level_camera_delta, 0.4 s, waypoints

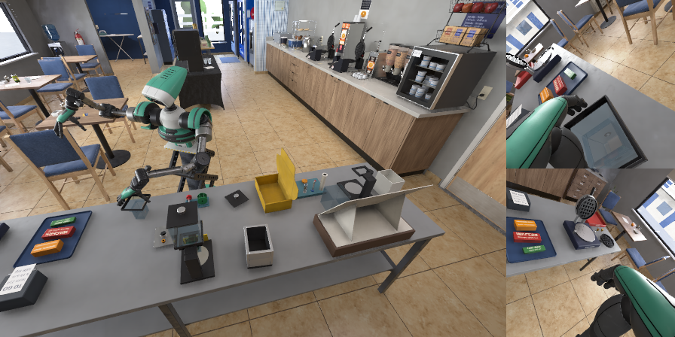R -1058 589 1104, 0 100 0, -66 0 -75, 96, tips 15 -12 123, 21 106 124, 4 106 125, -13 107 122, -28 104 102. L -647 853 801, 0 100 0, 100 0 0, 96, tips 15 24 117, 21 -116 118, 4 -117 119, -13 -117 116, -28 -114 95. Base. Camera 963, 0 61 79, 100 1 0

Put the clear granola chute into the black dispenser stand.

R500500500t500500500 L501502500t500494503i500508505m500506504r500510506l500508506 B500500500
